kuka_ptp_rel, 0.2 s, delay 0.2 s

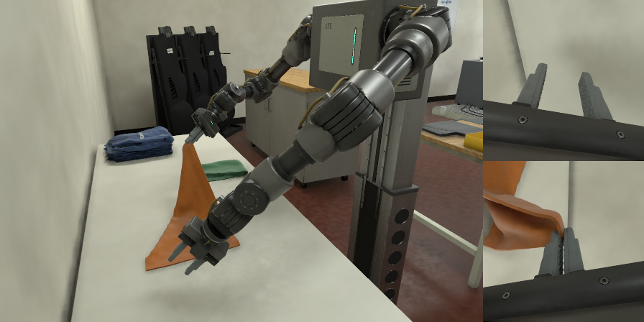R joints 21 47 -37 114 -26 -38 -26, 573 -245 1064, 75 35 -56, 50 24 83, 4. L joints 69 28 -121 63 -4 -7 8, 695 237 910, 58 -32 -75, -65 36 -66, 42. Torso joints 942. Base. Camera 761 939 1446, -29 -89 -36, -95 32 -2

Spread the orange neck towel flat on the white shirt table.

R: PTP_REL {A1 0.08, A2 -0.10, A3 -0.06, A4 0.08, A5 -0.07, A6 -0.22, A7 0.02}
R: GRIP(3.7)
L: PTP_REL {A1 2.50, A2 -2.12, A3 1.08, A4 3.84, A5 -10.78, A6 -2.58, A7 6.09}
L: GRIP(56.2)
